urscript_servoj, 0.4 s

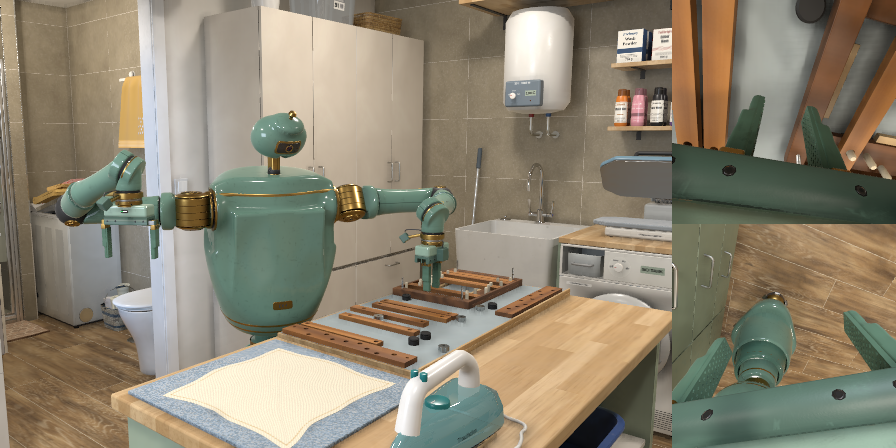R joints 99 102 -59 133 -126 146 -173, 267 -420 212, 0 0 -100, -50 -87 0, 110. L joints 127 90 -119 131 124 -108 -77, 345 388 72, -1 1 -100, -47 88 1, 38. Torso joints 289. Base. Camera 1829 -498 497, -92 37 -14, 37 93 0
servoj([1.7243, 1.7804, -1.0250, 2.3298, -2.2040, 2.5473, -3.0138]) # right
rq_move(0) # right
servoj([2.2138, 1.5635, -2.0835, 2.2778, 2.1571, -1.8865, -1.3352]) # left
rq_move(167) # left
set_torso([0.289])
set_base([0.000, 0.000, 0.0000])

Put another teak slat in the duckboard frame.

servoj([1.7253, 1.7815, -1.0272, 2.3294, -2.2019, 2.5447, -3.0131]) # right
servoj([2.1543, 1.1190, -2.1132, 2.2131, 2.0963, -1.5920, -1.1430]) # left
